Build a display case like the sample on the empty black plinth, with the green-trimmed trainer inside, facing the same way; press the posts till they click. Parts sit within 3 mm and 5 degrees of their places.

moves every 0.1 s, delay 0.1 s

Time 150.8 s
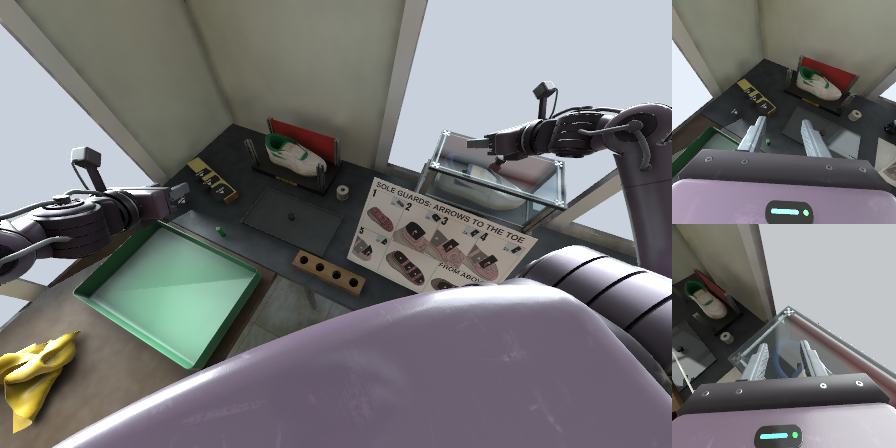C558 R596606382474565571594500534045e618588264 L411603340499557582600500502051e376570215

R540502463500509500500e491508466
R540503462501509500500e491505465
R539504460501510500500e488507467
R538506459500510500500e485509470
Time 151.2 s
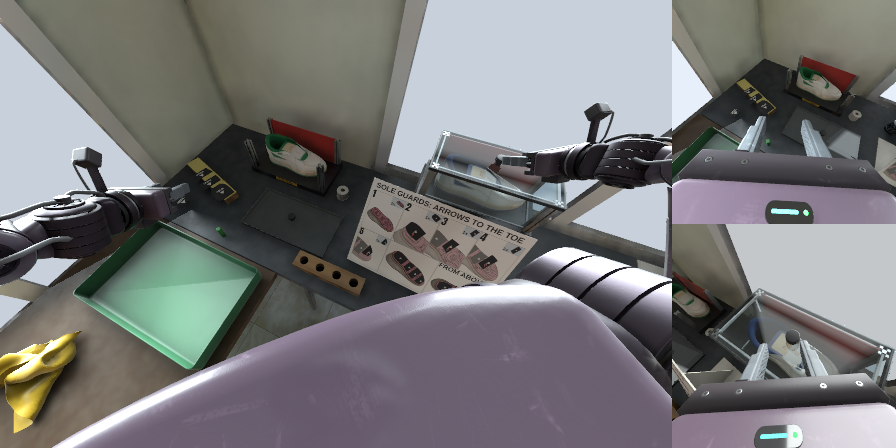C558 R615607367484564575598500521045e614593248 L411604340499557582600500502051e376570215

R536507459500509500500
R535507458500509500500
R535507457500509500500
R535508457500510500500
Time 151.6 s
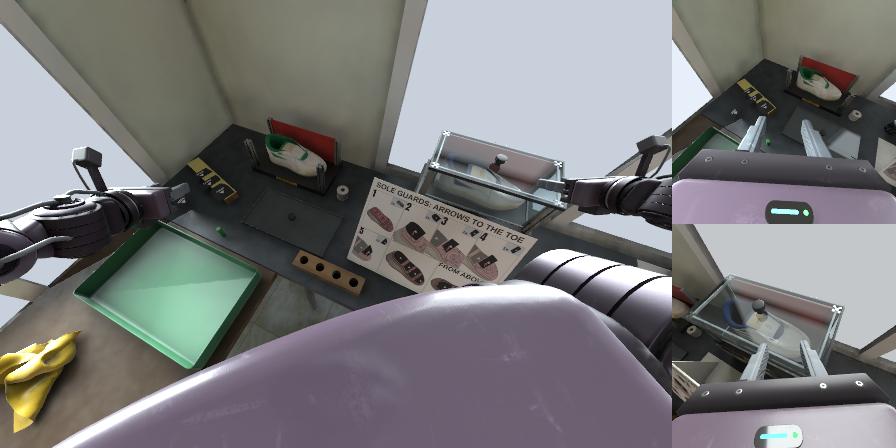C558 R631610349495564577600500507045e607596235 L411604340499557582600500502051e376570216

R532513457500510500500
R530518458500509500500
R528522459500509500500e478507482
R526526460500509500500e477508485
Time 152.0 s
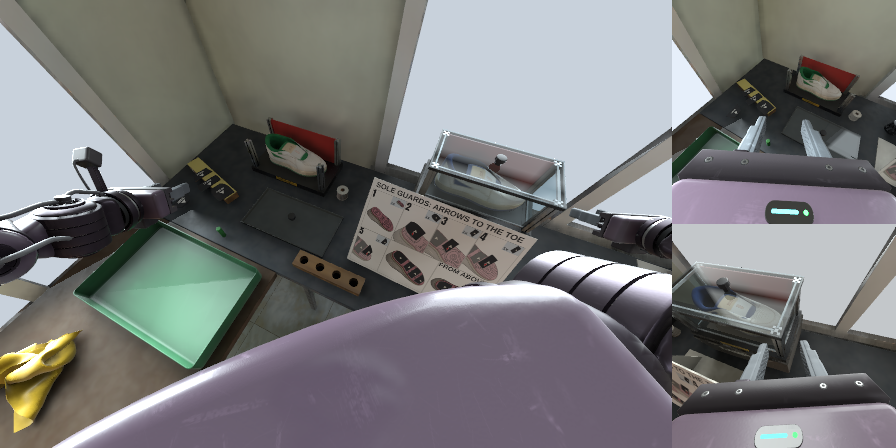C558 R646616331506564577600500492045e599597224 L411604340499557582600500502051e376570216

R524528460500508500500e478506486
R524528459500508500500e480504487
R524528458500509500500e481504488
R523528457500509500500e482503489
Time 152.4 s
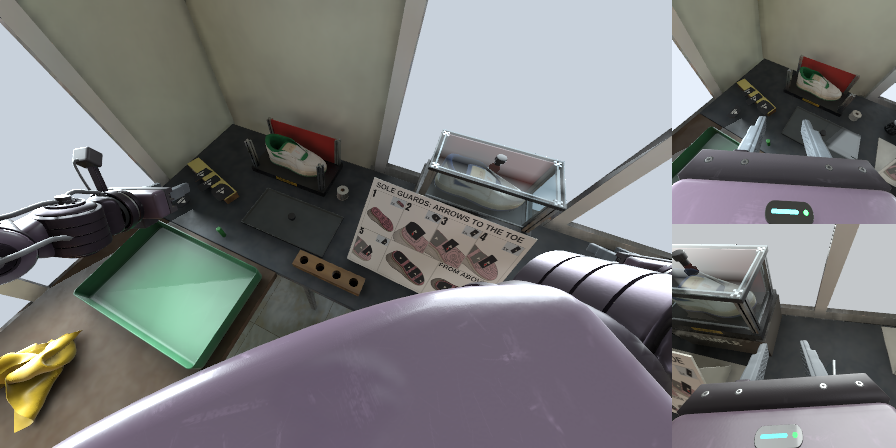C558 R658628313515564576598500480045e590600218 L411604340499557582600500502051e376570216

R522529457500509500500e484502491
R520528458499509500500e486502493
R518526462499508500500
R515522467500507500500
